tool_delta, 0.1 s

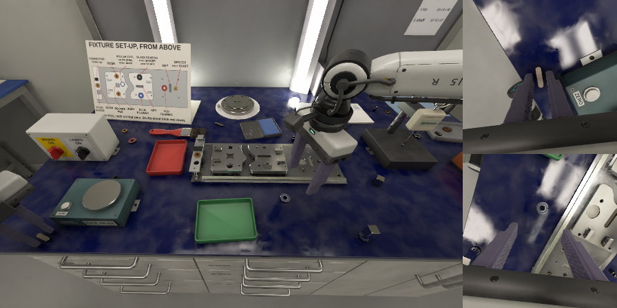R 181 385 298, 0 100 0, -28 0 96, 76. L -463 464 181, 0 100 0, 34 0 94, 22. Base. Head 0 46. Camera 486, 0 72 70, 100 0 0

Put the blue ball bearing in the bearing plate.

R500500500 L500499504 B500500500
